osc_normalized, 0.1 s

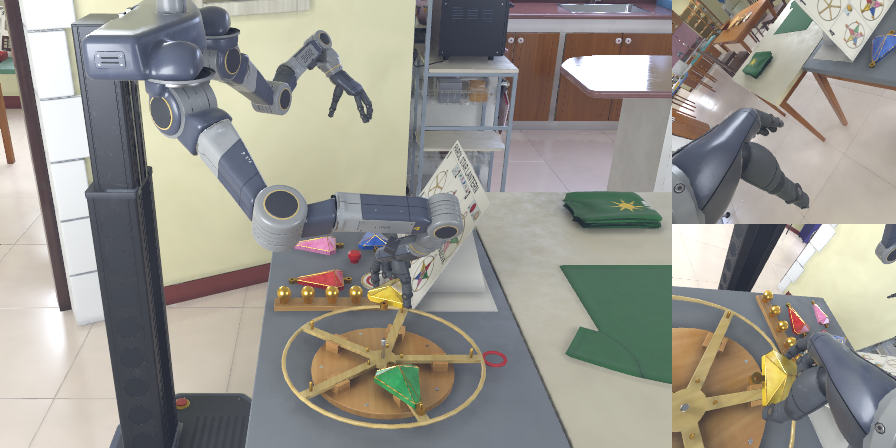R 484 -261 896, 1 1 -100, -62 78 0, 52, tips 15 0 125, 15 90 126, 6 45 63, -10 43 56, -22 41 51. L 420 631 999, -1 0 -100, -90 43 0, 96, tips 15 12 123, 21 -106 124, 4 -106 125, -13 -107 122, -28 -104 102. Base. Camera 352 -1539 1650, 1 90 -43, 100 -1 1

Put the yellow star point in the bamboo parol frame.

[0.001, -0.054, -0.068, -0.008, -0.001, 0.023, 0.22, 0.000, 0.000, 0.000, 0.000, 0.000, 0.000, 0.000, 0.000, 0.000, 0.000, 0.000, 0.000, 0.000, 0.000, 0.000, 0.000, 0.000, 0.000, 0.000, 0.000, 0.000, -1.00, 0.000, 0.000, 0.000, 0.000, 0.000, 0.000, 0.000, 0.000, 0.000, 0.000, 0.000, 0.000, 0.000, 0.000, 0.000, 0.000, 0.000, 0.000]
